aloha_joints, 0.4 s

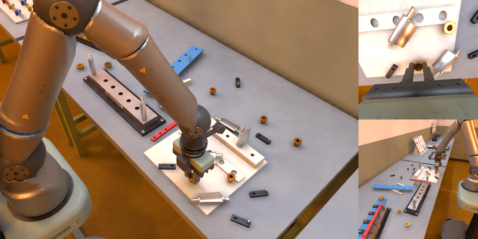R joints 26 24 -7 126 5 30 -37, 381 -215 35, 0 0 -100, 0 -100 0, 23. Torso joints 530. Camera 24 -569 782, 46 52 -72, 75 -66 -1
[0.458, 0.425, -0.118, 2.198, 0.096, 0.521, -0.648, 0.21, 0.530]

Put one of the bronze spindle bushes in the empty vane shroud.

[0.450, 0.384, -0.126, 2.190, 0.085, 0.570, -0.638, 0.00, 0.530]
